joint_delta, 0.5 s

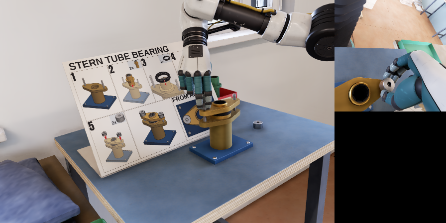R joints 20 37 92 77 -110 -79, 412 -339 148, -1 0 -100, -9 100 1, 20, tips 15 30 124, 24 65 125, 5 64 125, -10 40 60, -21 40 54. Torso joints 457. Base. Camera 340 350 383, 22 -91 -34, -98 -20 -9

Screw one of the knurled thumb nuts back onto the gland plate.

R435549563522627628485t501516495i499492498m500493497r500501498l500501498
